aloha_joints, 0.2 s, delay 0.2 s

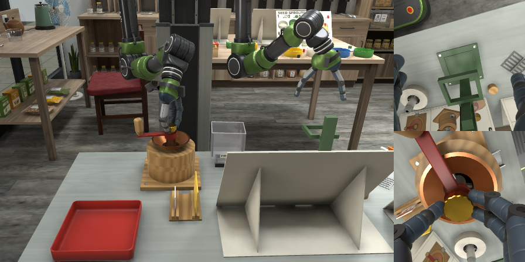R joints -32 1 116 -32 -91 -133, 458 -57 921, 0 0 -100, -92 40 0, 27, tips 0 -25 145, 12 19 146, -12 19 146. L joints 32 -3 133 -23 -96 -152, 365 448 990, 0 0 -100, 36 93 0, 126, tips 0 75 145, 12 -74 147, -12 -74 147. Torso joints 656. Base. Camera 1419 -36 1356, -90 6 -43, 6 100 1
[0.554, -0.054, 2.326, -0.404, -1.674, -2.657, 1.00, 0.000, 0.075, 0.145, 0.012, -0.074, 0.147, -0.012, -0.074, 0.147, -0.552, 0.017, 2.023, -0.556, -1.593, -2.321, 0.21, 0.000, -0.025, 0.145, 0.012, 0.019, 0.146, -0.012, 0.019, 0.146, 0.656, 0.000, 0.000, 0.000]

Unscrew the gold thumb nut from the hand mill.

[0.555, -0.053, 2.325, -0.404, -1.674, -2.657, 1.00, 0.000, 0.075, 0.145, 0.012, -0.074, 0.147, -0.012, -0.074, 0.147, -0.483, -0.037, 2.086, -0.278, -1.403, -2.754, 0.09, 0.000, -0.013, 0.142, 0.012, 0.009, 0.143, -0.012, 0.008, 0.143, 0.656, 0.000, 0.000, 0.000]
